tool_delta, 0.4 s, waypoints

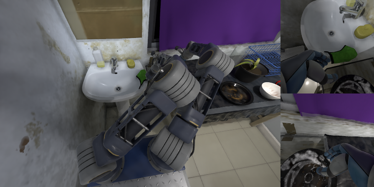R 285 587 731, -50 86 -9, 45 34 82, 39, tips 12 14 105, 17 65 106, 3 65 105, -10 65 102. L 81 554 586, 26 70 66, 74 -58 33, 39, tips 12 -14 104, 18 -65 105, 3 -65 105, -10 -66 102. Camera 1462, 0 81 59, 100 0 0

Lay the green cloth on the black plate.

R551440539493482474509t501495500i500505500m500504500r500505500 L538428453500500500508t501505500i500496500m500496500r500496500
